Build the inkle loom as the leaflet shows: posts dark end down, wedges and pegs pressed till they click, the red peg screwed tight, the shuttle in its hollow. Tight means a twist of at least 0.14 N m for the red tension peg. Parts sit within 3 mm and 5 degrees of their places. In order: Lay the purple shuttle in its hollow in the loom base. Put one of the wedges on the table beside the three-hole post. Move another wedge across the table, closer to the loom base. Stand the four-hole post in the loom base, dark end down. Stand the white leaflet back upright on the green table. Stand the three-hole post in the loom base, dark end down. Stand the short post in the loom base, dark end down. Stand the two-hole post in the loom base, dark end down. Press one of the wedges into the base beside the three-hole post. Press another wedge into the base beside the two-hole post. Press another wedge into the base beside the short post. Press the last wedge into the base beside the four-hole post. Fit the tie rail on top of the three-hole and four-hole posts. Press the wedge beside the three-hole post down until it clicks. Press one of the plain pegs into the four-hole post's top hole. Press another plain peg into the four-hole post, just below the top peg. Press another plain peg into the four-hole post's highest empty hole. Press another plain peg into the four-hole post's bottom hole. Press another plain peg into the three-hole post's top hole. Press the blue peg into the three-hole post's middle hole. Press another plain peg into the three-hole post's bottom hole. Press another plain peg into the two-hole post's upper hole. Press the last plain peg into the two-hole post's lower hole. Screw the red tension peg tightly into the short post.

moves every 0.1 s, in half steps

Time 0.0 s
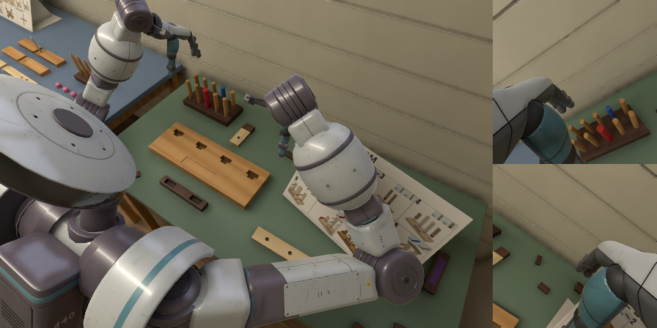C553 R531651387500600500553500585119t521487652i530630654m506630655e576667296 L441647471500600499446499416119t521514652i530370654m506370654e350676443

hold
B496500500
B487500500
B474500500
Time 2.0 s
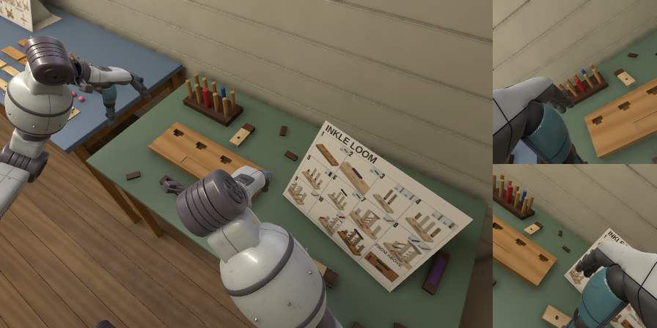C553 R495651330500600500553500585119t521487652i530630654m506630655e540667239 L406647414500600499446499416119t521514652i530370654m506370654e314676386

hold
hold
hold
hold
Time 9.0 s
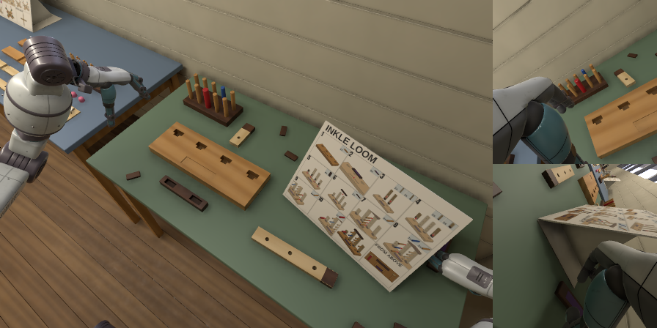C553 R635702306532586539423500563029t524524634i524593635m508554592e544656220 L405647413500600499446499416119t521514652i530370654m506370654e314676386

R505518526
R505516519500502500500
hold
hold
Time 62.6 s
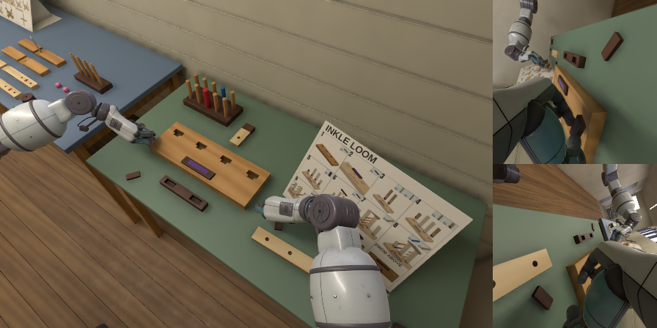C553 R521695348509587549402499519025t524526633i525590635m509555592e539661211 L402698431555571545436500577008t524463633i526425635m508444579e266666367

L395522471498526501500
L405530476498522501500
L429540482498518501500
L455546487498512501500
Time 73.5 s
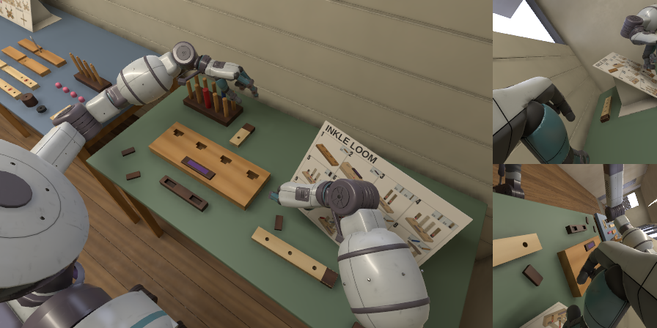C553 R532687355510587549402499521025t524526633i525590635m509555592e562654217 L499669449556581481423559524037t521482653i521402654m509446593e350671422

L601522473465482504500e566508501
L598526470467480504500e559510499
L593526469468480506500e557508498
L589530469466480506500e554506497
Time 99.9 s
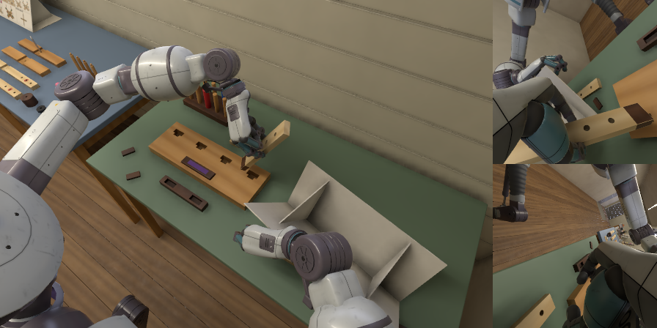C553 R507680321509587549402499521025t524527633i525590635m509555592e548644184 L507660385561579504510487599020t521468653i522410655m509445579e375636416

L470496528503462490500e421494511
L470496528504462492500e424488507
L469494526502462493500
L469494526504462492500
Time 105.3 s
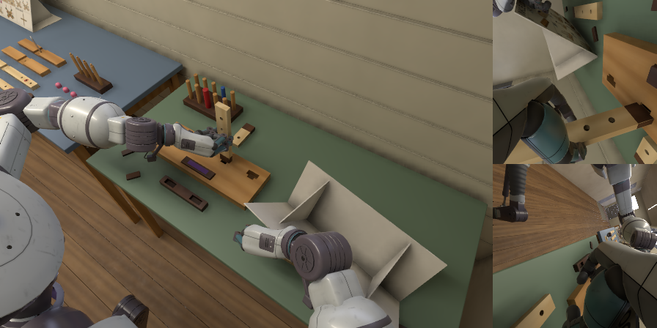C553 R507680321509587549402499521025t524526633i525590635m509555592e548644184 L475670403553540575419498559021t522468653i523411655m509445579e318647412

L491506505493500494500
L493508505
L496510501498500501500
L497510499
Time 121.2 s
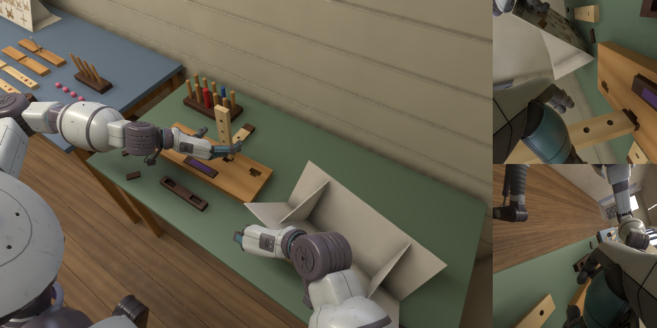C553 R507680321509587549402499521025t524526633i525590635m509555592e548644184 L473675403554542573419501559118t521510653i530373654m506370654e314649410

L472464455489498500500t500489500i500513500m500510500
Rt500499500 L474450452480496499500t500489500i500510500m500511500
L483444460470496499500t500489500i500510500m500511500
L491444471463496499500t500489500i500511500m500511500
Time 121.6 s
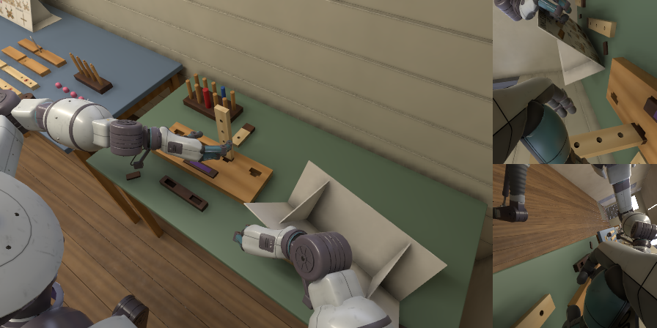C553 R507680321509587549402499521025t524526633i525590635m509555592e548644184 L468666394552550569418509556090t522496653i530388655m506383654e312645410

L499446481459494498500t500489500i500511500m500511500e501462502
L503450484459494498500t500489500i500511500m500511500
L505450485459494498500t500489500i500511500m500512500
L504452483459496498500t500490500i500511500m500512500
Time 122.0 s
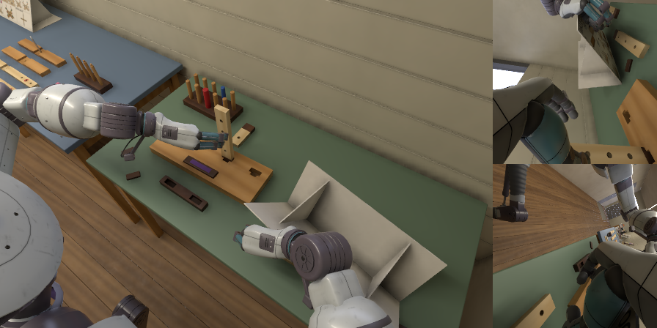C553 R507680321509587549402499521026t524526633i525590635m509555592e548644184 L468658390551565556416523549066t522485653i530401655m506395654e312639410

L505452485460494500500t500491500i500505500m500512500
L507454485460494500500t500499500i500504500m500505500
L510456481460492500500t500498500m500505500
L511456479460492500500t500502500i500501500m500501500
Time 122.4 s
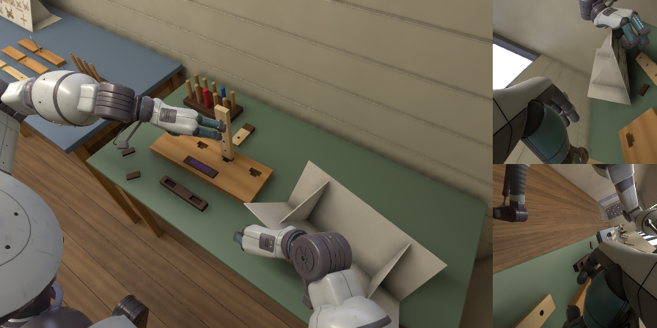C553 R507680321509587549402499521026t524526633i525590635m509555592e548644184 L469648386548580536414536535048t522477653i530409655m506407654e315635411

L514456474462490501500t500494499i500504499m500503499e524478508
L516458468463490503500t500499500i500501500m500501500
L521462460462488508500t500498500i500501500
L528464455463486510500t500492499i500505500m500503500
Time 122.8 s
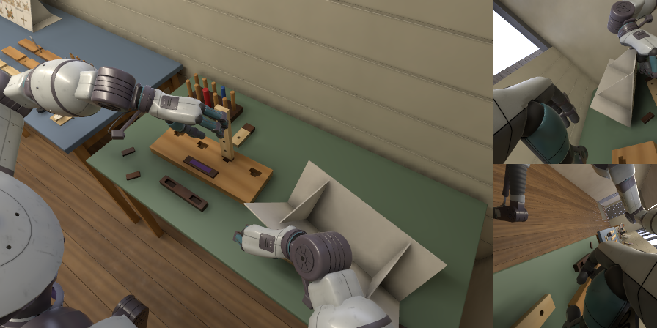C553 R507680321509587549402499521026t524526633i525590635m509555592e548644184 L472640378544588516411541518044t522475653i529411654m506409654e321631413

L536468448466484513500t500500501i500499500m500501500
L540476440467482515500t500501500e582464514
L544490434466482513500m500499500e581472512
L545504432467482508500e576486510
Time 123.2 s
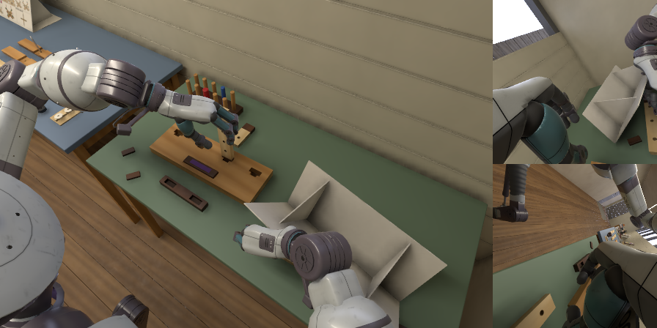C553 R507680321509587549402499521026t524526633i525590635m509555592e548644184 L480635366534594499406534498043t521474653i530410654m506411654e337625416

L542524435466482500500e565514508
L538542441466482494500e547532506
L535560451467482487500e533564507
L531570456470484482500e521586505
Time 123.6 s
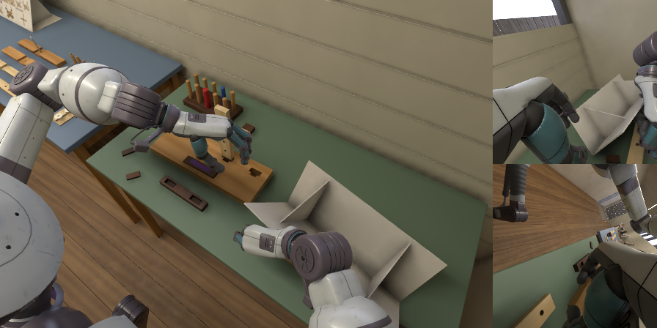C553 R507680321509587549402499521026t524526633i525590635m509555592e548644184 L488642354538591482408534478044t521474653i530410654m506410654e347630417

L528580460472484476500e517608500
L525578463473486474500
L520572469476488477500
L516562475480490482500
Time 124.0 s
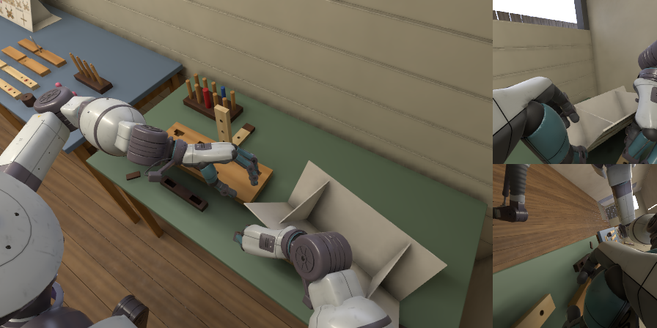C553 R507680321509587549402499521026t524526633i525590635m509555592e548644184 L493655346552581471416541464044t521474653i530410654m506410654e350653417

L512546481486492486500
L508534486489494489500e505560485
Rt500499501 L504516494
L501506497
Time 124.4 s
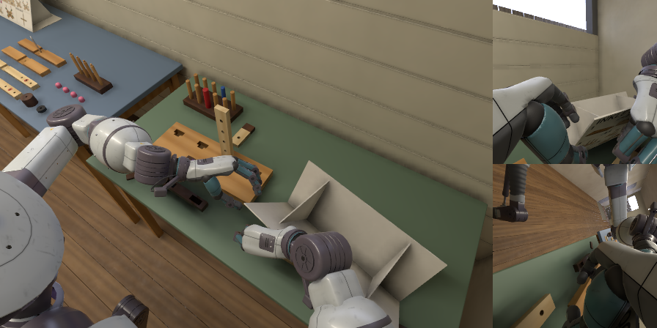C553 R507680321509587549402499521026t524526633i525590635m509555592e548644184 L496663342560572467422544455044t521474653i530410654m506410654e351666414

hold
hold
Le499488503
Le496464508
L500500500e497442510
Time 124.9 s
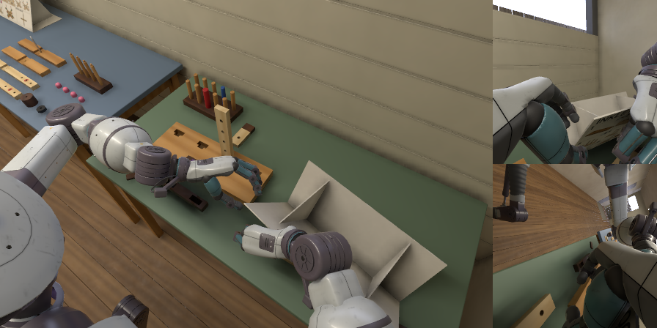C553 R507680321509587549402499521026t524525634i525590635m509555592e548644184 L496663342561572467422545455044t521474653i530410654m506410654e351663415

Le495434510
Le496434508
Le496434508
Le498434505
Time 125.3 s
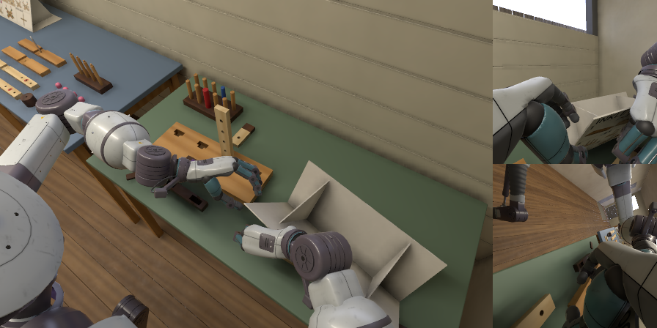C553 R507680321509587549402499521026t524525634i525590635m509555592e548644184 L496663342561572467422545455044t521474653i530410654m506410654e350651417

L500500500e500434504
Le503434501
L500500500e501436502
Le502436499
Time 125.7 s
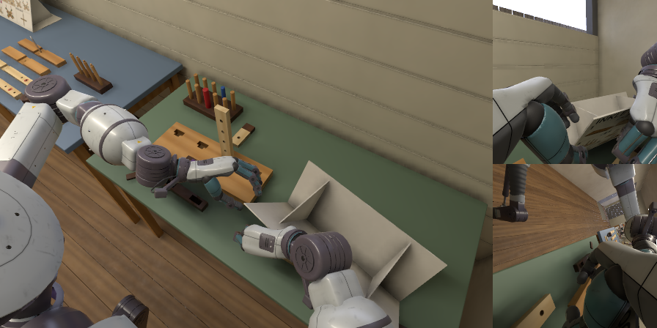C553 R507680321509587549402499521026t524525634i525590635m509555592e548644184 L496663342561572467422545455044t521474653i530410654m506410654e349638418

Le505438496
Le505446496
hold
hold
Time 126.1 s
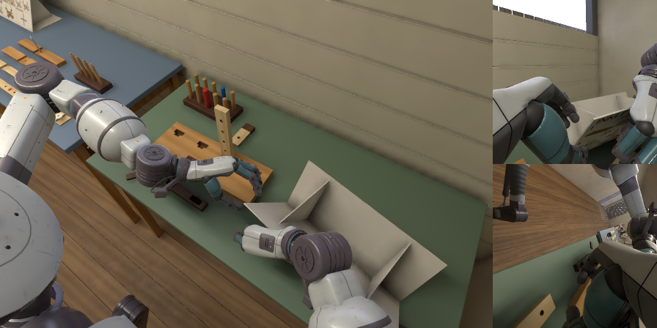C553 R507680321509587549402499521026t524525634i525590635m509555592e548644184 L496663342561572467422545455044t521474653i530410654m506410654e350629417

hold
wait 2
L501500497
L504500494
L507500491
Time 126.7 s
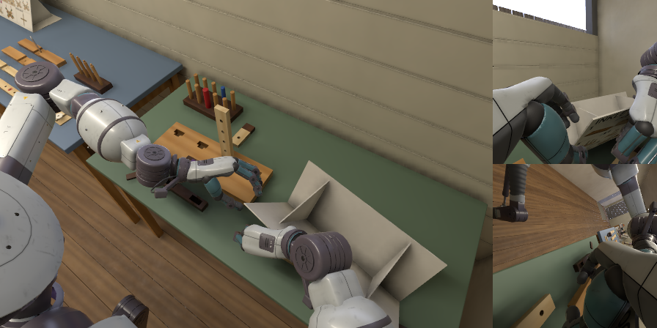C553 R507680321509587549402499521026t524525634i525590635m509555592e548644184 L496663342560573467422544455044t521474653i530410654m506410654e350628417

L509498490
L509498490
Rt500499500 L509500490
L507500491
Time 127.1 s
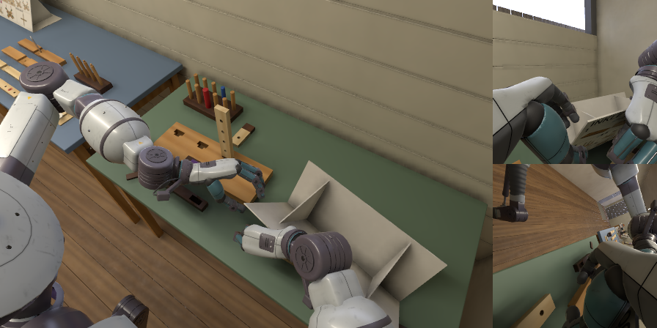C553 R507680321509587549402499521026t524525634i525590635m509555592e548644184 L498663340560573467422544455044t521474653i530410654m506410654e354629417

L507500491
L509498490
L509500490
L509500490e515500501
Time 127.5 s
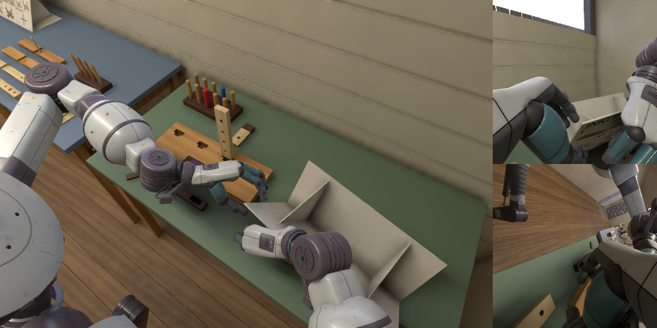C553 R507680321509587549402499521027t524524634i525590635m509555592e548644184 L500663338560573467422544455044t521474653i530410654m506410654e357629417

L507500491e516498498
L507500491e516498498
L509500490e518496497
L509500490
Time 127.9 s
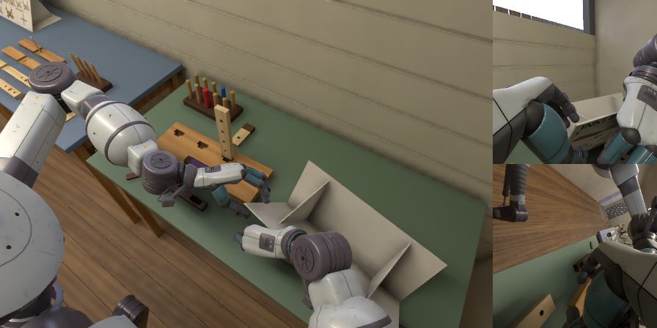C553 R507680321509587549402499521027t524524634i525590635m509555592e548644184 L501663336560573467422544455044t521474653i530410654m506410654e360629417

L508498493
hold
hold
hold
Lt500497500i500502500m500502500
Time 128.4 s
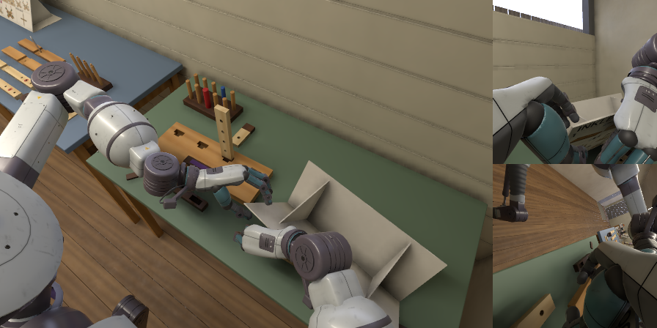C553 R507680321509587549402499521027t524524634i525590635m509555592e548644184 L502663335560573467422544455044t521474653i530410654m506410654e362628417

Lt500495500i500504500m500505500
hold
Lt500496500i500504500m500504500
Lt500497500i500504500m500505500
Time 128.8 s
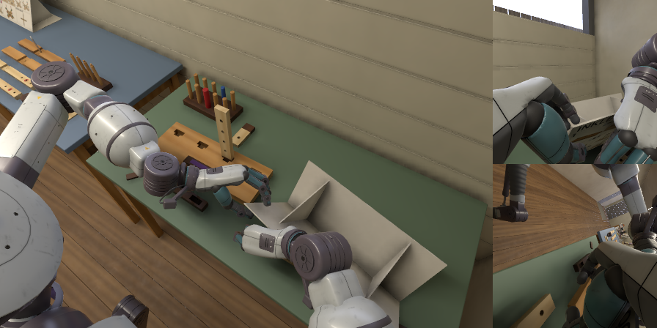C553 R507680321509587549402499521027t524524634i525590635m509555592e548644184 L502663335560573467422544455034t522469653i529415654m506415654e362628417

Lt500497500i500504500
Lt500497500i500504500m500505500
Lt500497500i500504500m500505500
Lt500497500i500504500
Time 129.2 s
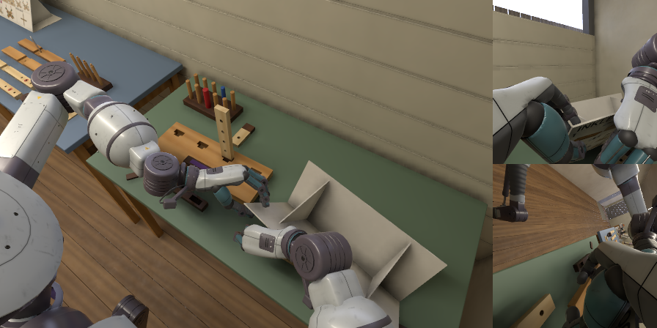C553 R507680321509587549402499521027t524524634i525590635m509555592e548644184 L502663335560573467422544455025t522466653i529420654m506421654e362628417

Lt500497500i500504500m500505500
Lt499496500i500504500m500505500
Li500504500m500505500
Lt500496500i500504500m500505500
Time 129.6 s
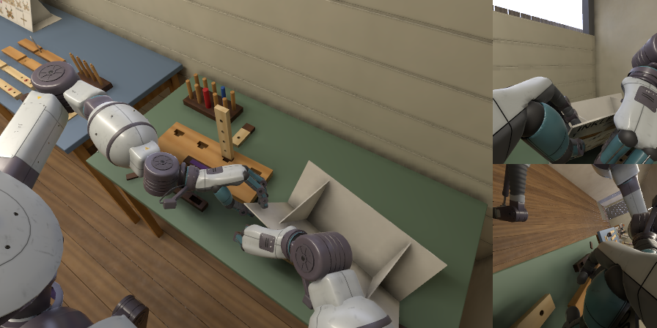C553 R507680321509587549402499521027t524524634i525590635m509555592e548644184 L502663335560573467422544455016t521462653i529424654m506427654e362628417

Lt500496500i500504500m500505500
Lt500496500i500505500m500505500
Lt500496500i500505500m500505500
Lt500496500i500505500m500505500
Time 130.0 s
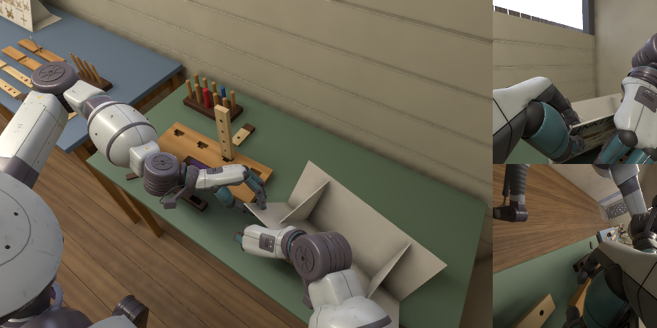C553 R507680321509587549402499521027t524524634i525590635m509555592e548644184 L502663335560573467422544455007t521458653i529429655m506432655e362628417

Lt500496500i500505500m500501500
Lt500496500i500505500m500499500
Lt500499499i500501499m500502499
Rt499499500 Lt500494498i500503498m500505498
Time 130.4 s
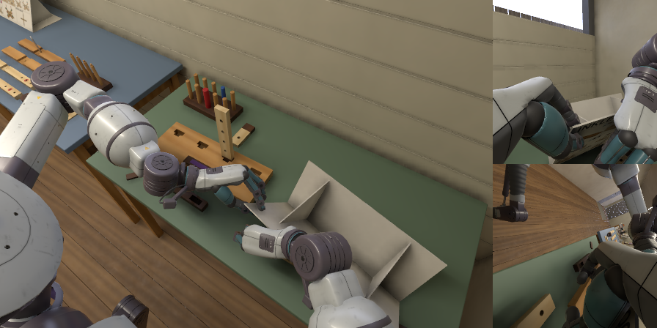C553 R507680321509587549402499521027t525524634i525590635m509555592e548644184 L502663335560573467422545455002t522455653i529433655m506433655e362628417

Lt501489496i500506497m500507497
Lt501487496i500508497
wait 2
L504494505498500501500
L511488513495498504500
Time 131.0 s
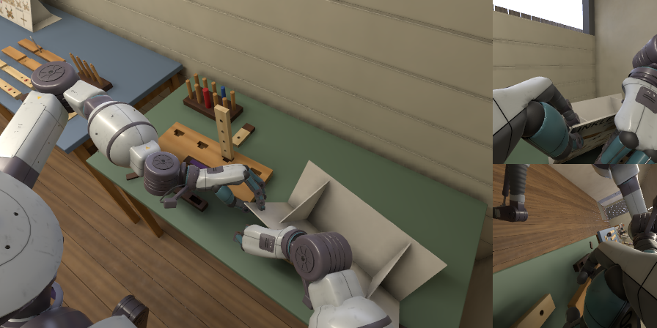C553 R507680321509587549402499521028t524524634i525590635m509555592e548644184 L503662336560572467422544455000t522454653i530434654m505434654e362628417

Rt500501500 L520480520490498508500
Rt500502500 L527476526488498513500e508446493
Rt500503500e501498502 L533472532486498514500e507436491
L537472537487498516500
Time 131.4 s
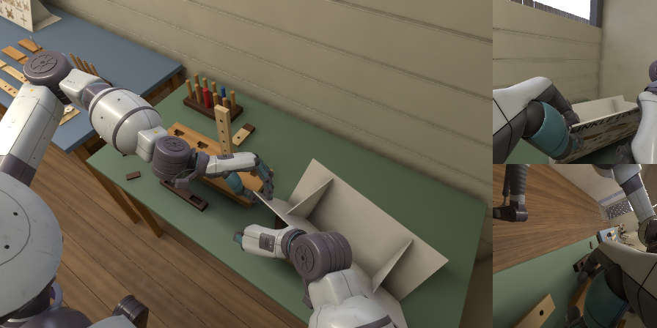C553 R507680321509587549402499521026t524526634i525590635m509555592e548643184 L508658341555574461420534450000t522454653i530435654m505434654e363620416

L541474542485498516500
L545472547484498519500
L549476550482496520500e522422479
L551478551482496520500
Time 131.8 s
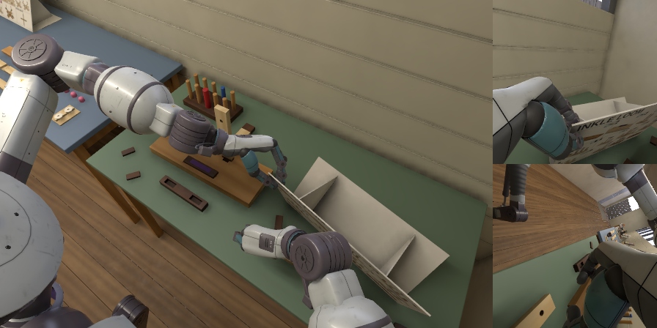C553 R507680321509587549402499521025t524526634i525590635m509555592e548643184 L517652350546575453417517446000t522454653i530435654m505434654e366606413

L551482551484496519500
L552486553484496521500
L553492555484496521500
L553494555482496520500
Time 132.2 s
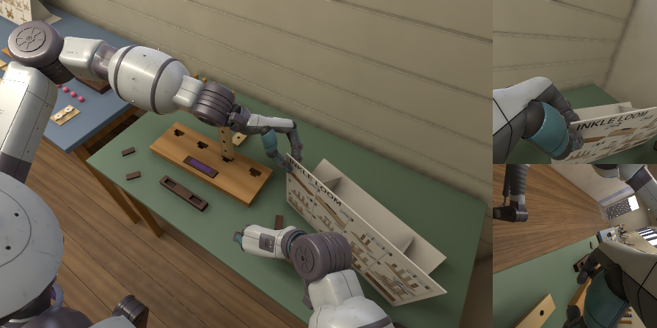C553 R507680321509587549402499521025t524526634i525590635m509555592e548643184 L527649360537575445417499444000t522454652i530435654m505434654e374596409

L552500553482496520500
L550504554484496519500e551528498
L548506548485496518500e555524494
L544508543487496518500
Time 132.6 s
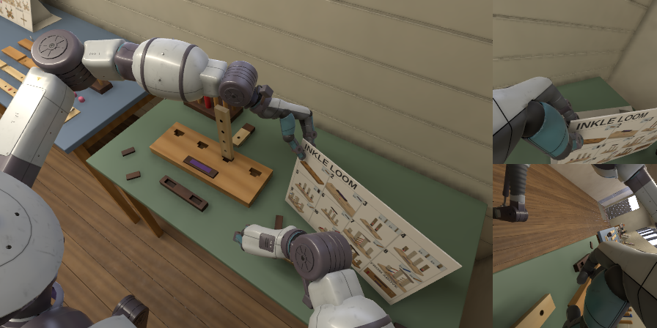C553 R507680321509587549402499521025t524526634i525590635m509555592e548643184 L536649368530572438419484443000t522453652i530435654m505434654e384601408

L540510538487496516500
L535510536489496515500
L531510531492496512500
L524508525493498509500
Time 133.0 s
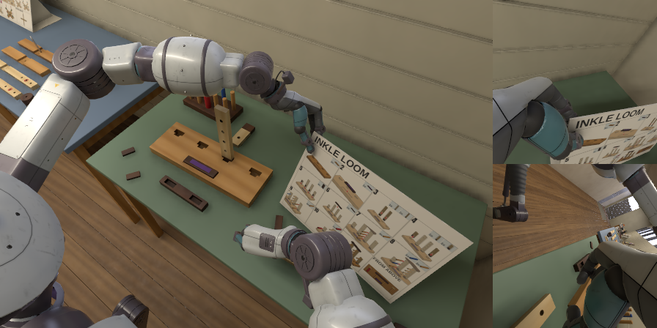C553 R507680321509587549402499521025t524526634i525590635m509555592e548643184 L543651376523570432423470443000t522453652i530433654m505436654e394607407

L516504513496498506500
L507500506
hold
hold
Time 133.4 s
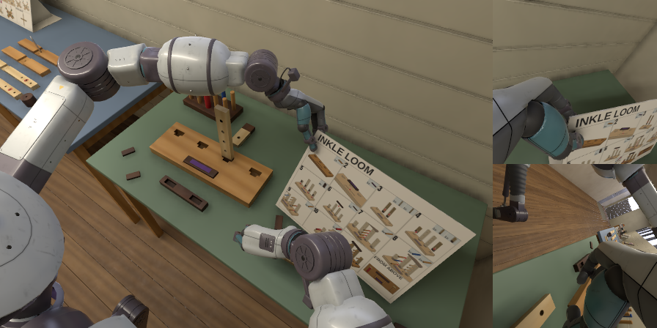C553 R507680321509587549402499521025t524526634i525590635m509555592e548643184 L545652377522569431424467443000t522453652i530433654m505437653e397609406

hold
L508502510497500503500
L520504520495500508500e530506489
L530506529490500512500e545514483
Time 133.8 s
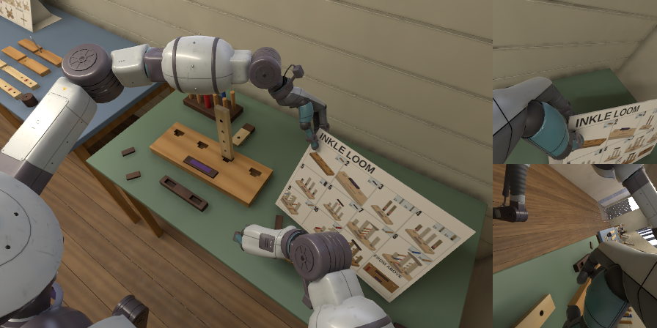C553 R507680321509587549402499521025t524526634i525590635m509555592e548643184 L547652380520568429426463444000t522453652i530433654m505437653e399609406

L536504533489498515500e558518478
L537508535489498515500e564524476
L536506533490498514500e562514471
L529512527492498512500e556514473
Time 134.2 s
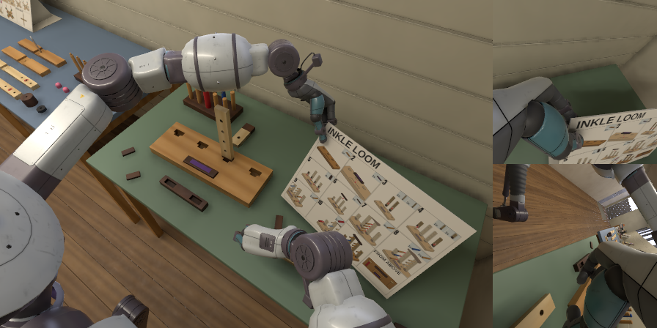C553 R507680321509587549402499521025t524526634i525590635m509555592e548643184 L554654386514564424431452447000t522453652i530434654m505435654e411613401

L523512521493498509500
L516508513496498506500
L507506508497498503500
hold
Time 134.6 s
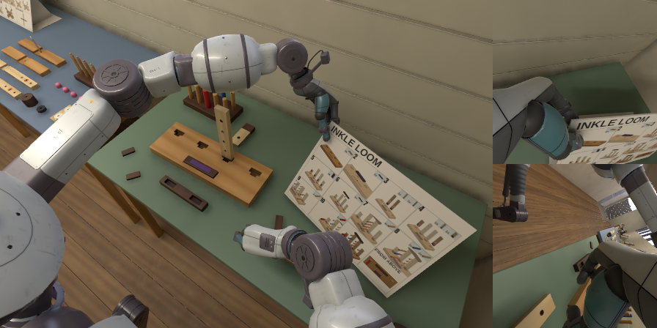C553 R507680321509587549402499521025t524526634i525590635m509555592e548643184 L557655389512562422433447448000t522453652i530435654m505435654e418615397

hold
L500500500
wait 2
L502502499
L502506499
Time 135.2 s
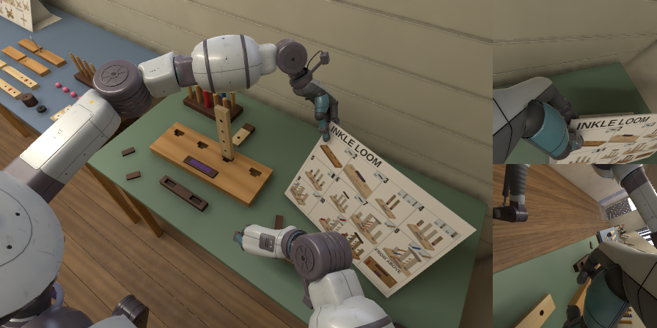C553 R507680321509587549402499521025t524526634i525590635m509555592e548643184 L557655389512562422433447448000t522453652i530435654m505435654e418616397

L502510499499498503500
L502510499
L502508499
L500508500500500500500
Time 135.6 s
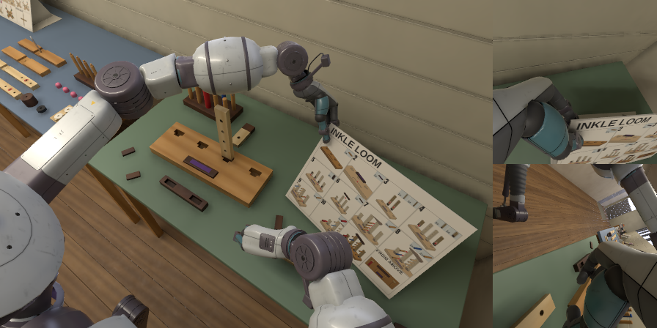C553 R507680321509587549402499521025t524526634i525590635m509555592e548643184 L557657389512562422434447447000t521454653i530435653m505435654e418617397

L500500500
L500498500
hold
hold
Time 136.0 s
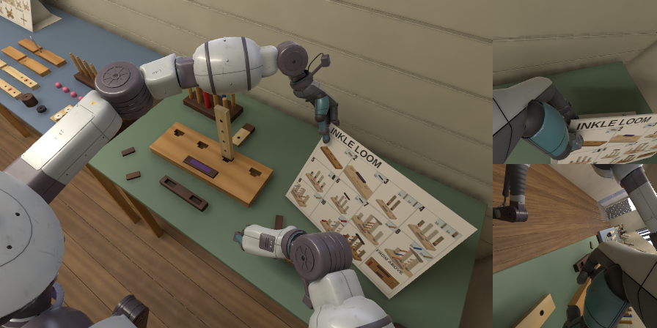C553 R507680321509587549402499521025t524526634i525590635m509555592e548643184 L557657389512562422434447447000t521454653i530435653m505434654e418617397

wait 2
L500500500500500500500t500491497i500504498m501504498
Lt500497499i500501499m500501499
Lt500501500i500499500m500499500
hold
Lt500501500i500499500m500499500
Lt500501500i500499500m500499500
Lt500503500i500497500m500497500
Lt500507500i500492501m500491500
Lt500510500i500488501m500487500
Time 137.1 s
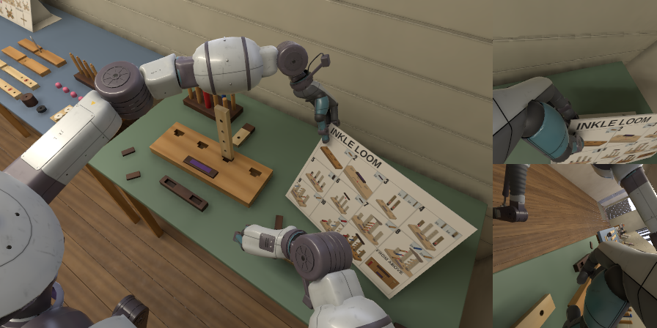C553 R507680321509587549402499521025t524526634i525590635m509555592e548643184 L557657389512562422434447447005t521457653i530432654m505431654e418617397

Lt500512501i500486501m500486501
Lt500511500i500488500m500488500
Lt500506500i500492500
Lt500502500
